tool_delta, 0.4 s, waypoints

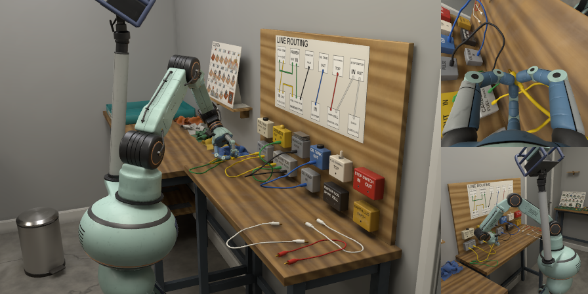R 35 618 1847, 40 60 -69, -30 80 52, 8, tips 0 -9 131, 13 5 132, -12 5 132. Base. Camera 714, -1 29 96, 100 2 0

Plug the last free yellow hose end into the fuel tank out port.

R442490476501464473492t500501500i485498490m515498489 B500500500
